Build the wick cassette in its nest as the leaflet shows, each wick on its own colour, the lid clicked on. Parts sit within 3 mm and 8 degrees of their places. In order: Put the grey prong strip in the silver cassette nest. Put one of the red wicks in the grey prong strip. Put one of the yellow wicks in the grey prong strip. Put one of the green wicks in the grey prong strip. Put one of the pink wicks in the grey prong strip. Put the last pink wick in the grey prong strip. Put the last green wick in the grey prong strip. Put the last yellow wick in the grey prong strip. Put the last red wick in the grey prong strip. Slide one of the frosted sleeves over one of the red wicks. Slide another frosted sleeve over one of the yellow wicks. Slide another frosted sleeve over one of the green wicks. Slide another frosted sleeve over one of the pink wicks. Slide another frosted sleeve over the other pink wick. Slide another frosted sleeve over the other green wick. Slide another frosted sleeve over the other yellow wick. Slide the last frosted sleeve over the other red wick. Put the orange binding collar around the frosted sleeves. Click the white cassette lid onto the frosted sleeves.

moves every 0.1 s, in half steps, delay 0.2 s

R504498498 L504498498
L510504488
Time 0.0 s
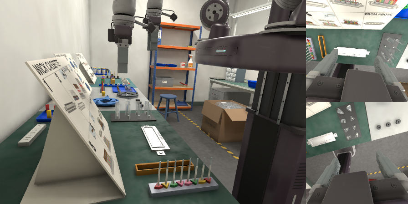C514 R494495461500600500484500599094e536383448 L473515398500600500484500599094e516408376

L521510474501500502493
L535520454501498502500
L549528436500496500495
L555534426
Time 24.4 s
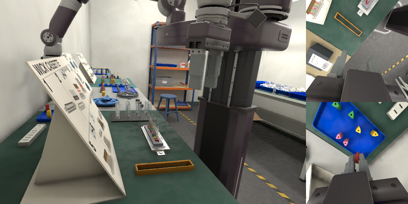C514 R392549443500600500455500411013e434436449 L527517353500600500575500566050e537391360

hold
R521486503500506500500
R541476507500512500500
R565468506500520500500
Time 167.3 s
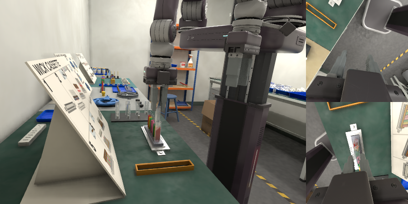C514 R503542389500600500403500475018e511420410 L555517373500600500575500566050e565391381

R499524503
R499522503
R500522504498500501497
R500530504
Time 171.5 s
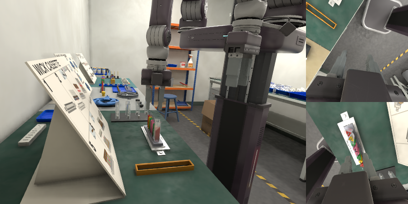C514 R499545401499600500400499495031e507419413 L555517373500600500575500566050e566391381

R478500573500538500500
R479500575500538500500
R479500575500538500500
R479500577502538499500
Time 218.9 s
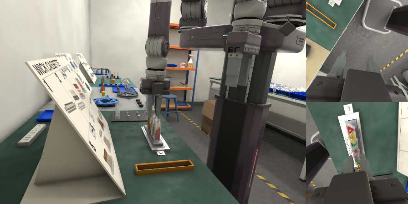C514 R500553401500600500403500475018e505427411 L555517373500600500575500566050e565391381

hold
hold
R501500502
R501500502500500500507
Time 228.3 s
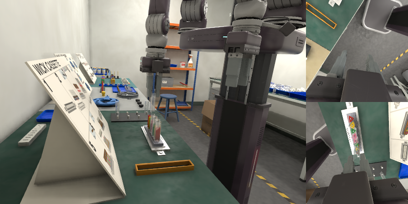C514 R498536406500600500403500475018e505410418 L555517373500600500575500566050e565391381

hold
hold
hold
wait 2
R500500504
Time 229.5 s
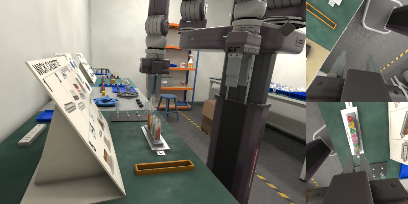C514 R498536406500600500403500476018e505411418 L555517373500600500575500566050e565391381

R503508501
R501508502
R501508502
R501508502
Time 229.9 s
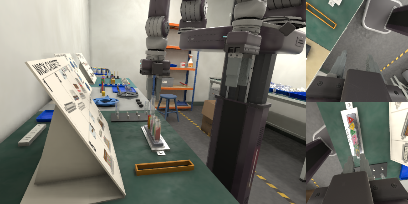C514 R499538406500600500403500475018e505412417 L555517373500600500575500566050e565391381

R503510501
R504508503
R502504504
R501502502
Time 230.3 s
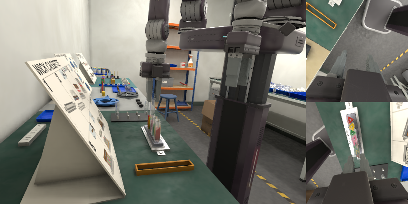C514 R499540406500600500403500476018e505414416 L555517373500600500575500566050e565391381

hold
hold
hold
R501500502
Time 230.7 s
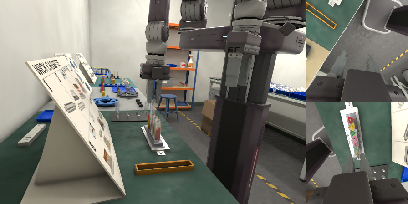C514 R499541406500600500403500475018e505415416 L555517373500600500575500566050e565391381

R502502504
R504504503
hold
hold
R501500502
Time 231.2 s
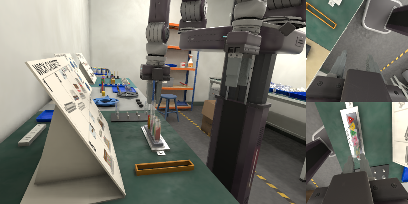C514 R499542406500600500403500476018e505416416 L555517373500600500575500566050e565391381

hold
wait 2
R500500500
hold
hold
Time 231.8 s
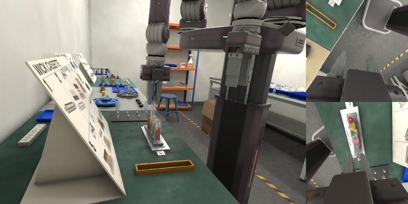C514 R499542406500600500403500476018e505416416 L555517373500600500575500566050e565391381

R501500502
R501502502
hold
hold
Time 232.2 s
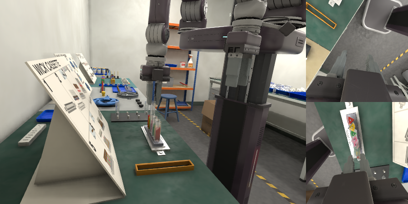C514 R499542406500600500403500476018e505416416 L555517373500600500575500566050e565391381

hold
R501504502
R502510504
R504514503
R503514501
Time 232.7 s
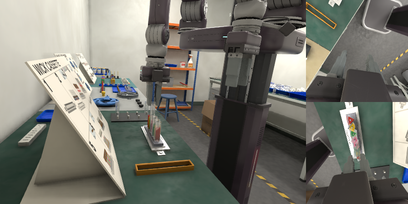C514 R499543406500600500403500476018e504417416 L555517373500600500575500566050e565391381

R501514502
R499516503
R502518504
R501516502
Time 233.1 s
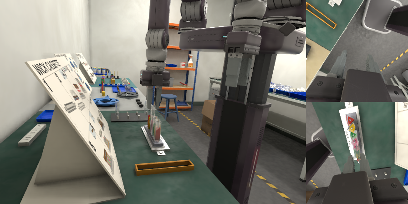C514 R499547406500600500403500475018e504421415 L555517373500600500575500566050e565391381

R501516502
R500516504
R499512503
R500506500
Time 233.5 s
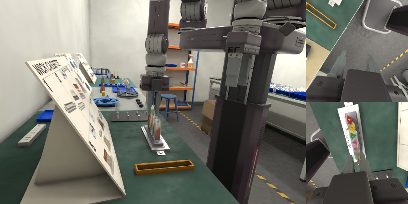C514 R499551406500600500403500475018e503425414 L555517373500600500575500566050e565391381

R500506500
R501506502
R501504502
R501504502
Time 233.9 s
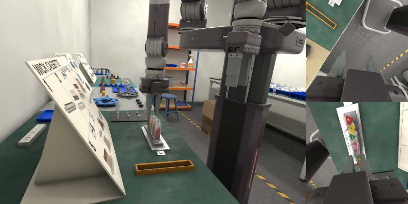C514 R499553406500600500403500476018e503427414 L555517373500600500575500566050e565391381

hold
hold
hold
R501500502500500500514
R501500502500500500507
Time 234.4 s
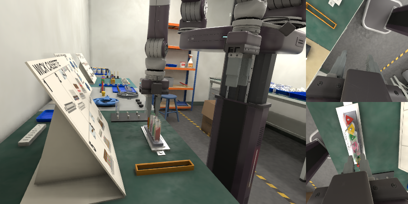C514 R499553406500600500403500475018e504427414 L555517373500600500575500566050e565391381

R501500502500500500497
hold
hold
R501498502498500501496
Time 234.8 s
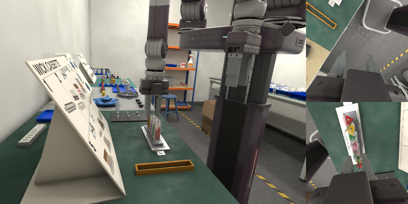C514 R499554406500600500403500475029e504427414 L555517373500600500575500566050e565391381

hold
R501500502500500500500
hold
R501498502
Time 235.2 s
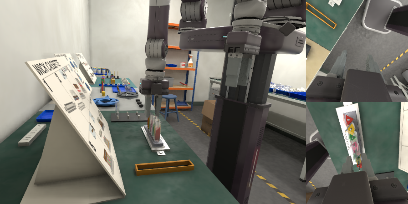C514 R499554406500600500403499475025e504427414 L555517373500600500575500566050e565391381

hold
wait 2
R502492504
R502484504
R501474502
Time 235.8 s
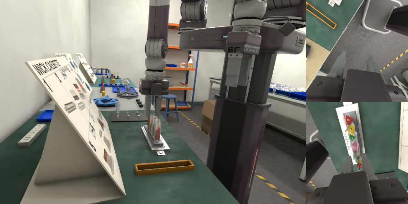C514 R499554406500600500403500475025e504427414 L555517373500600500575500566050e565391381

R500466504500502500505
R496466520500514500500
R491472536500528500500
R489484541500536500500
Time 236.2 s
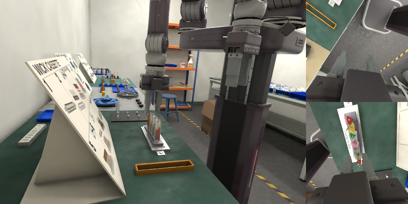C514 R499548406499600500403499477030e503421416 L555517373500600500575500566050e565391381

R492492539500538500500
R495496536500538500500
R498498532500538500503
R499500530500538500500
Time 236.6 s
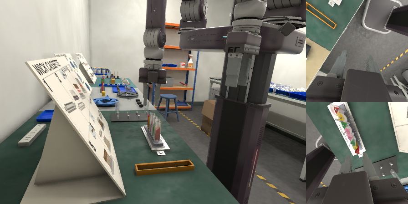C514 R497545413500600499400500500030e501418420 L555517373500600500575500566050e565391381

R500500531502538499497
R500500531500538500500
R501498533500538500500
R501498533500538500500
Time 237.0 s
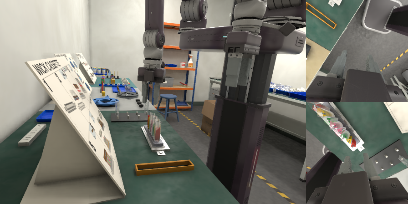C514 R496545420500600500404500528033e498418422 L555517373500600500575500566050e565391381

R500500531500538500500
R499500534500538500500
R499500534500536500500
R498500532500536500500
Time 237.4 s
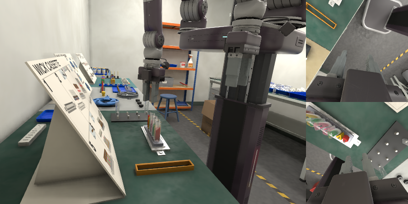C514 R496545427500600500418500557028e494418426 L555517373500600500575500566050e565391381

R500500531500538500500
R500500531500538500500
R500500531500538500500
R500500531501538502500
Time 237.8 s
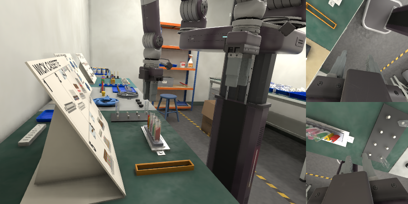C514 R495545434500600499436500577028e490419430 L555517373500600500575500566050e565391381

R498498532503538501500
R500500531502536499500
R502500532500538500500
R502500532500538500500
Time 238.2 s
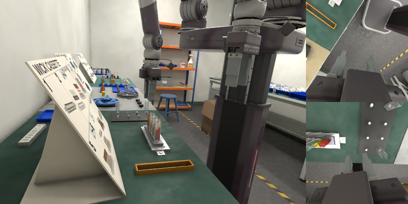C514 R494545440500600500461500592028e487419434 L555517373500600500575500566050e565391381

R500498531500538500500
R498498532500538500500
R497500530500538500500
R497500530501538502500
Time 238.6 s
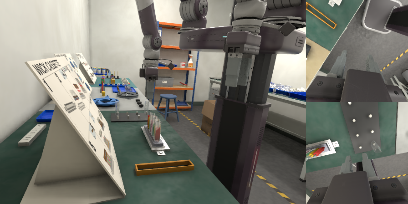C514 R494546447500600500488500599028e483420440 L555517373500600500575500566050e565391381

R500500531501536502500
R500500531500536500500
R500500531500538500500
R501502533500536500500
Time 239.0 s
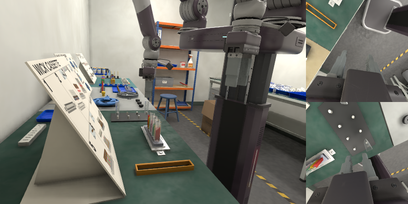C514 R493546453500600500515500599028e479421446 L555517373500600500575500566050e565391381

R500506531500532500500
R499514525501524502500
R500520518501514502500
R503516510502506499500
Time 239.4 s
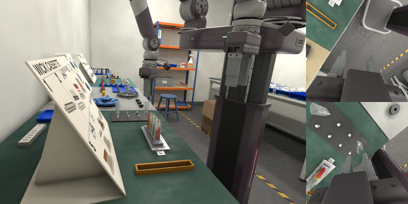C514 R493547460500600500540500592028e475424453 L555517373500600500575500566050e565391381

R501510502
R502506499
Re471514490
Re471510492
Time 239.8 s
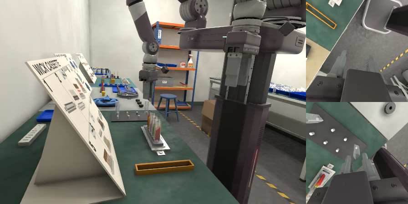C514 R493551461501600501544499590028e474427453 L555517373500600500575500566050e565391381

Re471510492
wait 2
R503504501
R503510501
R503516501
R503518501
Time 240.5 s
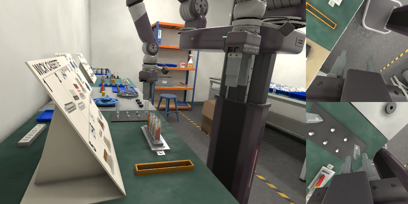C514 R493552461500600501543499590028e474428453 L555517373500600500575500566050e565391381

R503516501
R503514501
R501512502
R501508502
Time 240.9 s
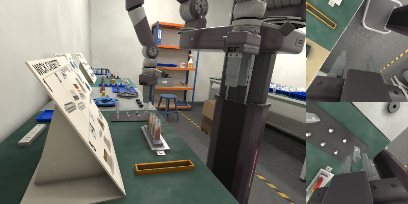C514 R493556461500600501543499590028e473432453 L555517373500600500575500566050e565391381

R503504501
hold
hold
hold
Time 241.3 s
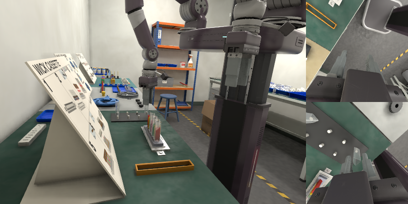C514 R493557461500600501543499590028e473434453 L555517373500600500575500566050e565391381

hold
hold
R503498501
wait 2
R503498501498500501497
hold
R503498501500500500497
hold
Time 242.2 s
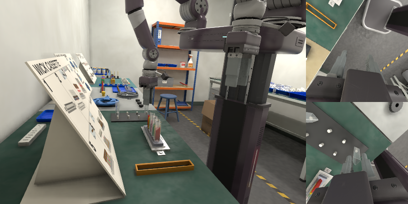C514 R493557461500600500543500590025e473434453 L555517373500600500575500566050e565391381

R502498499500500500497
hold
R501498502501500502497
hold
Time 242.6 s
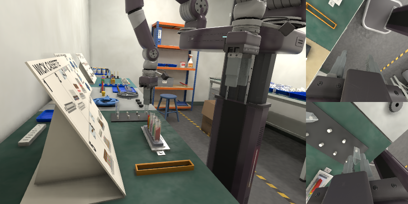C514 R493557461500600500543500590019e473434453 L555517373500600500575500566050e565391381

R503500501500500500497
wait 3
R503490501500500500497
R503478501500498500500
R503460501500494500500
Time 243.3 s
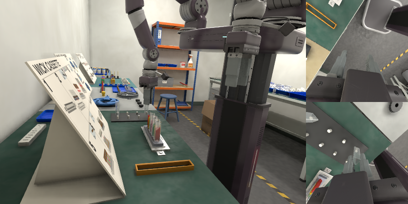C514 R493557461500600501543499590018e473433453 L555517373500600500575500566050e565391381

R503442501500486500500
R502430499500474500500
R501428497500466500500
R502444490500462500500
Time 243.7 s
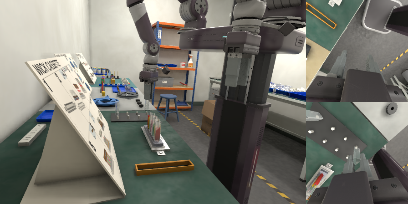C514 R493547461500600501537499593018e476421454 L555517373500600500575500566050e565391381

R502466481500460500500
R502480472500460500500
R500484469500460500500
R503484470499460498500
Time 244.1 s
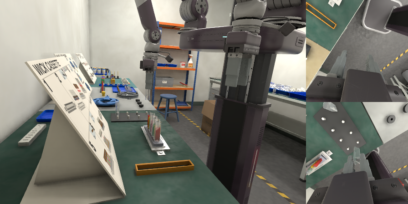C514 R493538459500600500513500599018e480413452 L555517373500600500575500566050e565391381

R504484471499460498500
R504488471500460500500
R503494470500462500500
R505496469500462500500
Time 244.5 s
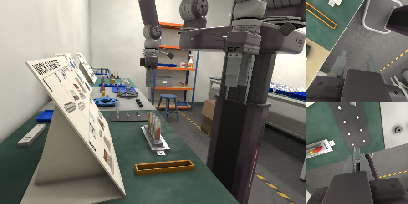C514 R494534452500600500483500599018e484408447 L555517373500600500575500566050e565391381

R505498469500460500500
R503498470498460501500
R503500470498462501500
R503498470499462498500
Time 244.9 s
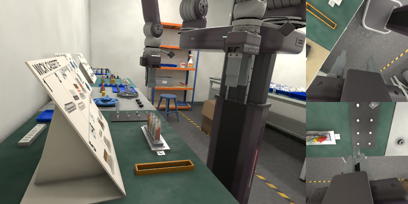C514 R494534445499600501452499588018e490407440 L555517373500600500575500566050e565391381

R501498470499460498500
R501498470500460500500
R500498469500462500500
R503498470500462500500
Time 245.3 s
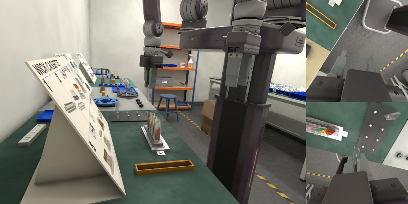C514 R495534438500600500429500570018e493407436 L555517373500600500575500566050e565391381

R503498470498460501500
R501498470498460501500
R499498471500462500500
R501498470500462500500
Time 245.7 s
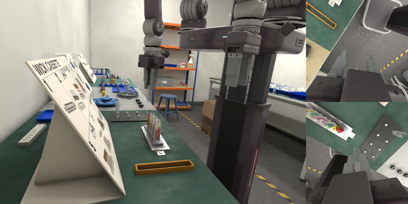C514 R495534431500600500412500547018e496407432 L555517373500600500575500566050e565391381

R502498468500460500500
R501500470500462500500
R501500470498462501500
R502498472498460501500
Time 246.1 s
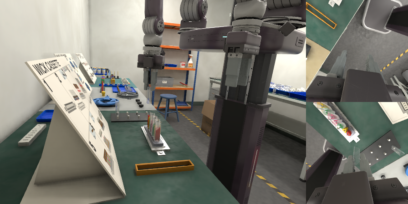C514 R495534424500600500402500519018e499407429 L555517373500600500575500566050e565391381

R506498471500462500500
R507500468500466500500
R508502465498468501500
R509504464500476500500
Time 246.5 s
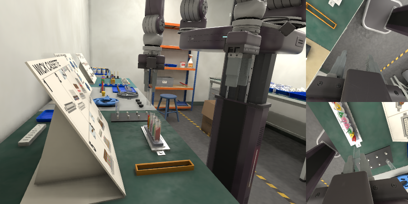C514 R495534419500600500400500495018e501407426 L555517373500600500575500566050e565391381

R510508466499484498500
R508510480
R504510494
R501506502
